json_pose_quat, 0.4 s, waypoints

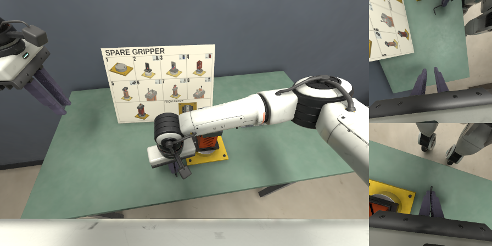R 331 36 812, 0 0 -100, -30 95 0, 5. L 435 348 1034, 0 0 -100, -100 -6 0, 24. Base. Head 0 54. Camera 142 0 1359, 58 0 -81, 0 -100 0
{"right": {"position": [0.331, 0.036, 0.812], "rotation": [0.001, 0.153, -0.988, 0.001], "gripper": 0.005}, "left": {"position": [0.435, 0.348, 1.034], "rotation": [0.000, 0.729, -0.685, 0.001], "gripper": 0.024}, "base": [0.000, 0.000, 0.000], "head": [0.001, 0.949]}

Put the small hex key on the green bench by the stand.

{"right": {"rotation": [0.002, 0.156, -0.988, 0.001], "gripper": 0.026}, "left": {"position": [0.435, 0.348, 1.033]}, "head": [0.002, 0.947]}
